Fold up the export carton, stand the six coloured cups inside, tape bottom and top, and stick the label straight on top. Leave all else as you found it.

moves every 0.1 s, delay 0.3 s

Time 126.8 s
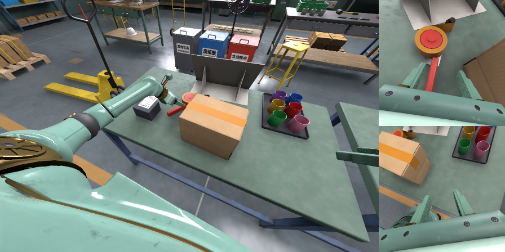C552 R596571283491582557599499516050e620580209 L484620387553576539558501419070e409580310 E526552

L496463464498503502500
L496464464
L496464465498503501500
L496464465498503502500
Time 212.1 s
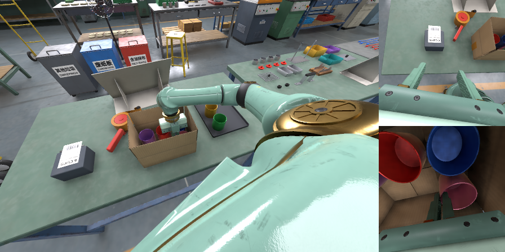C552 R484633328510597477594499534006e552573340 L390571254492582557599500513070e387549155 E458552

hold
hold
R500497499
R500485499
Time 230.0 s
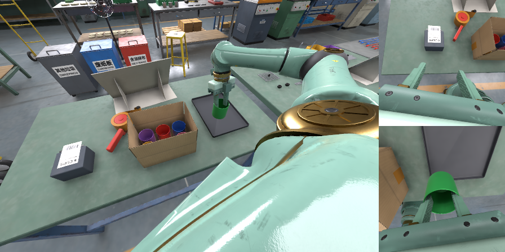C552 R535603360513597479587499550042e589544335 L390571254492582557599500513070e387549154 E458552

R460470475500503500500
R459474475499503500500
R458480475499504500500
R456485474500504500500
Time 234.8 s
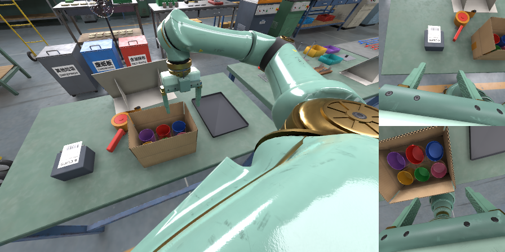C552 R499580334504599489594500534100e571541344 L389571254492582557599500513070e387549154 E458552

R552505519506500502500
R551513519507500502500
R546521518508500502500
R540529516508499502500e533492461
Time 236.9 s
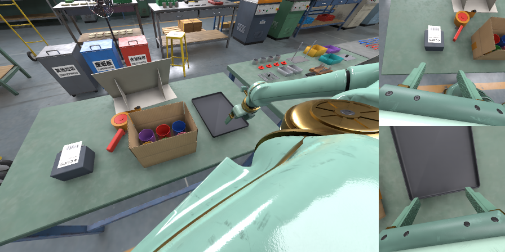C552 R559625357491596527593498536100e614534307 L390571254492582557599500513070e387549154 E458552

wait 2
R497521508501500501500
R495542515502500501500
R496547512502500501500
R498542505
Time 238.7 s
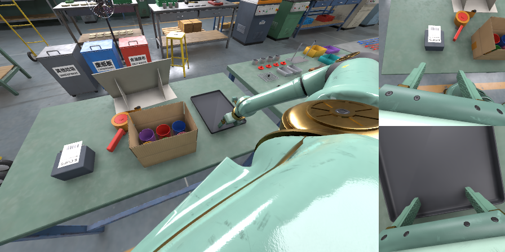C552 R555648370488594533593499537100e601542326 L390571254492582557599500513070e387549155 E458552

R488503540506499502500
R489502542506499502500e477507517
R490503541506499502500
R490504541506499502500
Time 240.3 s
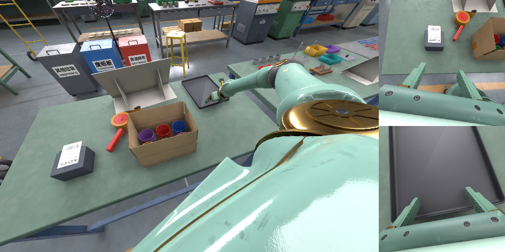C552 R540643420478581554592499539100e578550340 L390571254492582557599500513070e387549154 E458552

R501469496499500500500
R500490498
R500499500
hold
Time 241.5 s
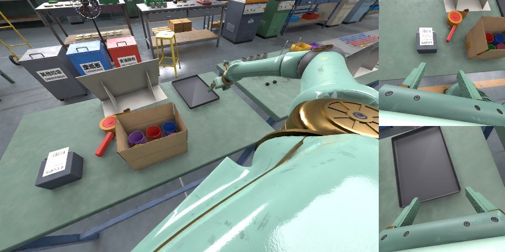C552 R541621418478582554592499539100e593543334 L390571254492582557599500513070e388549157 E458552

hold
hold
hold
hold
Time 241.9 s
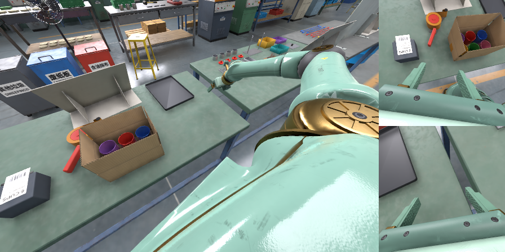C552 R540621418478581554592499539100e588543336 L389571254492582556599500513070e386549154 E458552

hold
hold
hold
E504500
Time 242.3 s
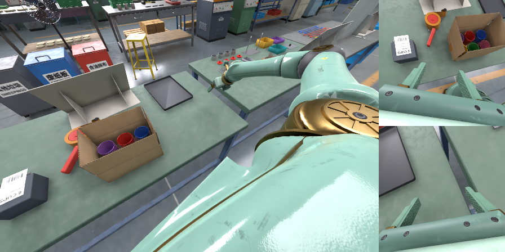C552 R541621418478581554592499539100e588543336 L390571254492582557599500513070e387549155 E458552

E524500
E555500
E588500
E609500
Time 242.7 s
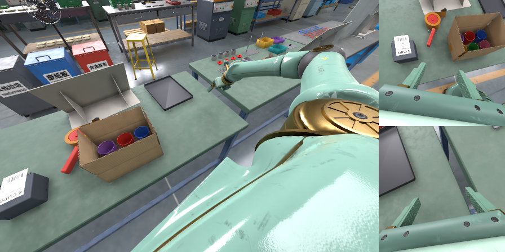C552 R541621418478582554592499539100e589543335 L390571254492582557599500513070e387549155 E458552

E613501
E598501
E566500
hold
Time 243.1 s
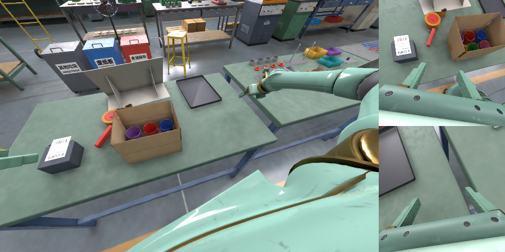C552 R598621396496582558600499508100e617543303 L403571287510582556598500481070e369549194 E476552

hold
hold
hold
hold
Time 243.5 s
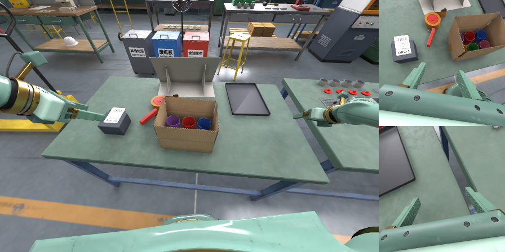C552 R649621352516582556596499473100e635543258 L428571318529582549586500449070e364549242 E496552

hold
R473503506498489500460 L511508523490494490530
R445506513495478501460 L523518544480488481500
R437507515495474502460 L535526547476488481500
R436504512496473502478 L544527538475491483500
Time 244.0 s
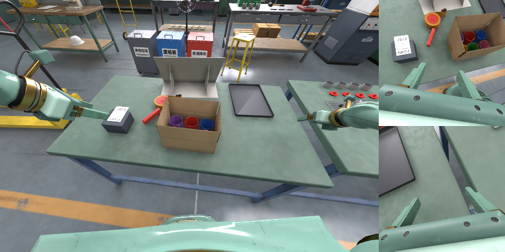C552 R648621351516582556597499475100e635543257 L429571320531582548586497449070e364549243 E497552

R436501506498473503500 L552525524475495487500
R435501503499472504500e492502518 L558525516475498490500
R434500502500472504500 L562523509477500493500
R433497500501472505500 L560519503479501496500
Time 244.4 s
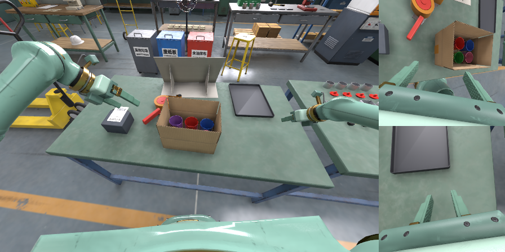C552 R620623356492585552599501514040e633544263 L446582338549585522586458472100e378561267 E497552

R434496495502472506500 L538510499487501498500
R436493492503472507500 L512502498
R434488489505472508500
R436486486507472510500e492507512
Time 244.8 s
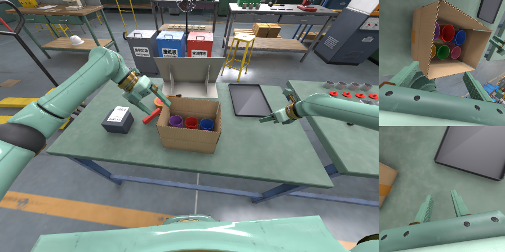C552 R588623356463583541581507558040e628547271 L472592341556582492581443489100e400564288 E497552

R438485483508472511500
R440482481510473512500 L501499500
R442478477511473513500
R447476478512476514500
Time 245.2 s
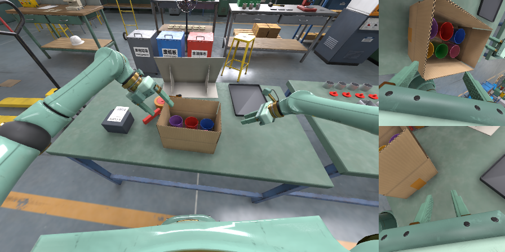C552 R564619351440575529552509585040e625549275 L472592341557582492581443489100e401564288 E497552

R469484486508485509500
R491494495
hold
hold
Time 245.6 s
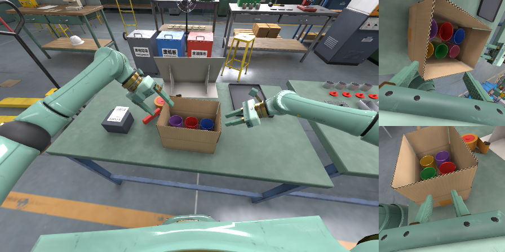C552 R539610342419558513515499599040e622556279 L472592341557582492581443489100e401564288 E497552

hold
hold
R500500499
hold
R501499499
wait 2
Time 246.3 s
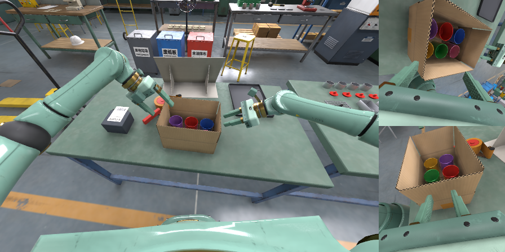C552 R539609342419557512514499599040e622556279 L472592341557582492581443489100e401564288 E497552

hold
R500499500500500501500 L501514501
R499498501 L502526502
R489497502 L508518501
R477497503 L515504500
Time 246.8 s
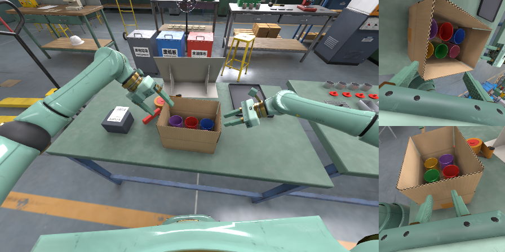C552 R539609342419557512514499599040e622556278 L472593342557582492581443489100e401565288 E497552

R472502503e487500516 L520501498501500505500
R472508503 L523503497502500510500
R477514503 L525507497502500513500e523495513
R481519502 L526511497502500514500e527496513
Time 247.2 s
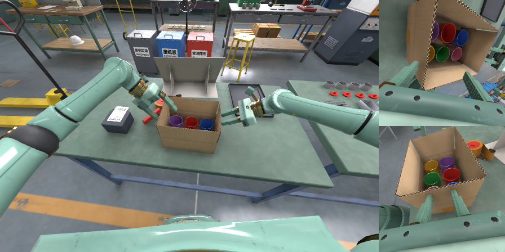C552 R533609343418556512514499599040e618556283 L477599342556582492582443489100e405567289 E497552

R487522502 L527517497502500514500
R492522501 L527522497502500514500
R496520500 L524526497502500514500
R499518500 L520528496502500514500
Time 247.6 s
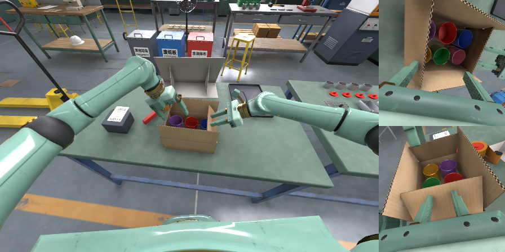C552 R523614344418556512514499599040e612560288 L488603341538592495592462488101e417565296 E497552

R501514499 L516529497503500514500
R502509499 L513529497502500513500
L508526498502500511500
R504502499 L503521499501500508500
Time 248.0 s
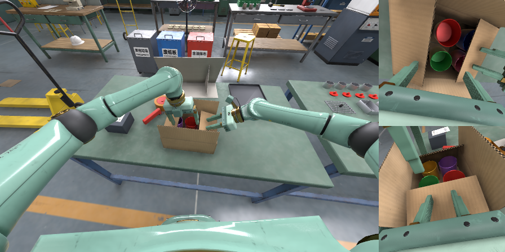C552 R521621345418556512514499599040e610564288 L496613340518598497597481487100e428565298 E497552

R520499497500500501500 L501512499
R537494496500500503500 L500505499500500501500
R544489500501500504500
R540486508501500504500e512503484
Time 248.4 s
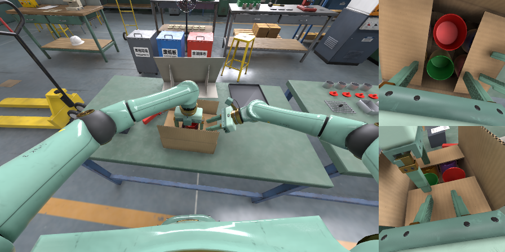C552 R522623344418556512514499599040e610565288 L499624339501600500599499487100e439566299 E497552

R525485525500500504500e495511499
R509485539500500504500e478516515
R501484544500500504500e468516524
R497483542501500503500e464513526 L500502499
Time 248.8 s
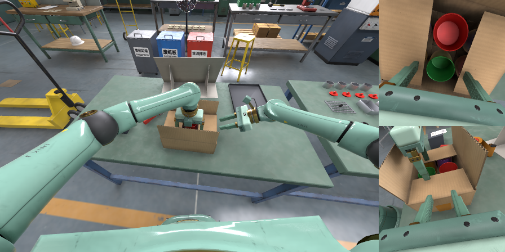C552 R538618346415552513515499599040e617565279 L499625339499600500599501487100e440566299 E497552

R488490527501500502500e471510519
R479497512e481506511
R477501505
R477501503
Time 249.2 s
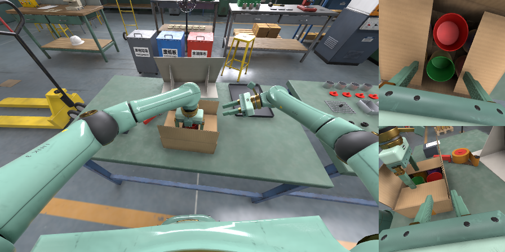C552 R540611364412546513514499599040e602573289 L499625339499600500599501487100e440566299 E497552

R476502502
R479501503
R487500502
hold
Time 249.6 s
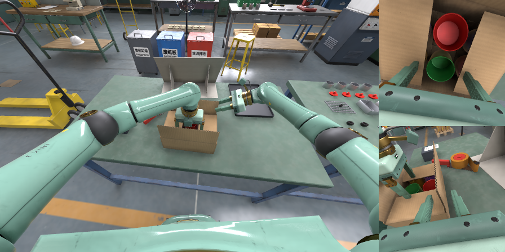C552 R530611367412546513514499599040e597574292 L499625339499600500599501487100e440566299 E497552

hold
hold
R500500499500500500460
hold
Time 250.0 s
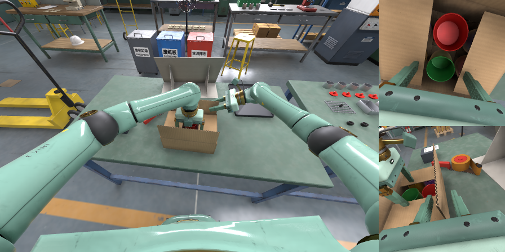C552 R525612367412546513514499599040e595574293 L499625339499600500599501487100e440566299 E497552

hold
hold
R500500498504500499500
R499500495511500498500
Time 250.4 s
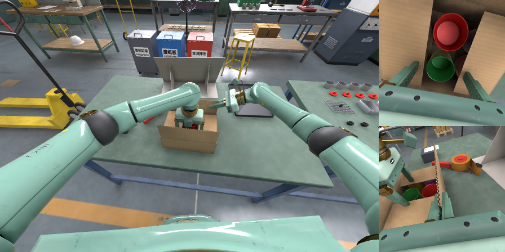C552 R525612367412546513514499599003e595575293 L499625339499600500599501487100e440566299 E497552

R499500492517500498500
R499501492518500497500
R499502492518500497500
R498502491518500498500
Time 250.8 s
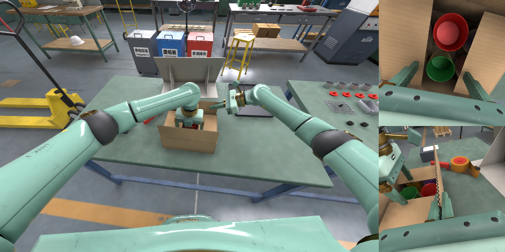C552 R525612366413545519514488598003e598576291 L499625339499600500599501487100e440566299 E497552

R498503491519500498500
R498503492519500498500e509509484
R499504492518500498500
R499504493518500498500
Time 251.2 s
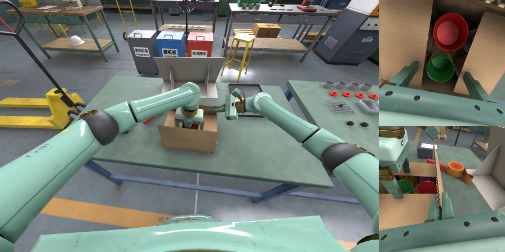C552 R525613362415541533513457589003e604582281 L499625339499600500599501487100e440566299 E497552

R499504493519500498500 L500489500503500499470
R499505493519500498500 L500467502509500498500
R498506493519500498500 L499452503513500498500
R498506494519500498500 L500446502514500498500
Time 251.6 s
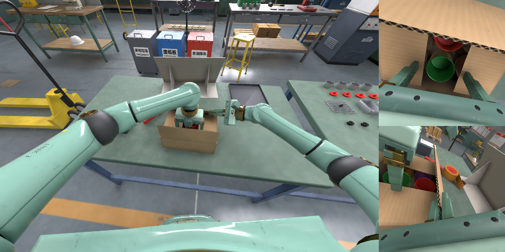C552 R524614359416535542511436576003e607584276 L499624339500600501599501487098e440566298 E497552

R498507494518500498500 L499452493514500498500
R498507494518500498500 L495464478515500498500e475486500
R498507495519500498500 L490478464516500498500e472494497
R498508496519500498500 L488491455515500498500
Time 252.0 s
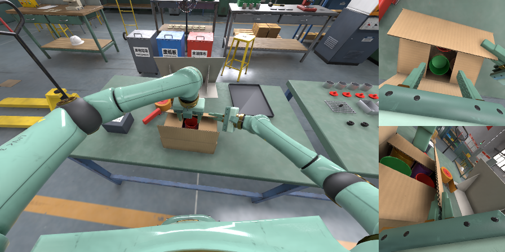C552 R524617357417525550508417555003e605592267 L500604340502598520599500486070e432558301 E497552

R498506497514500498500 L490509460511500498500
R499503498507500500500 L493530473506499499500
L497532492503499500500
L500514511501500500500
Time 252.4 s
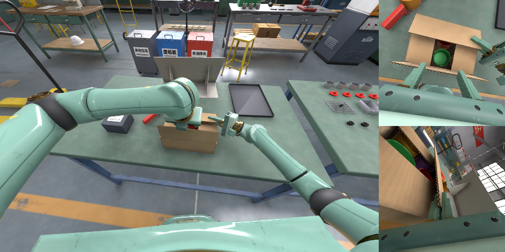C552 R524620356418513555505405530003e597602259 L496596324506590543599500486070e422554300 E497552

L502501522
R499500500501500500500 L502500525
L502504526
L503508526
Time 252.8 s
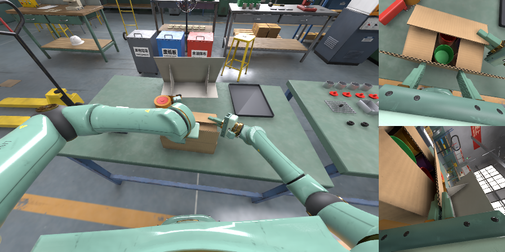C552 R524621355418512556505404527003e595604257 L495606323506588546599500487070e419561298 E497552

L504511523
L504513520
L503514517
L502515514
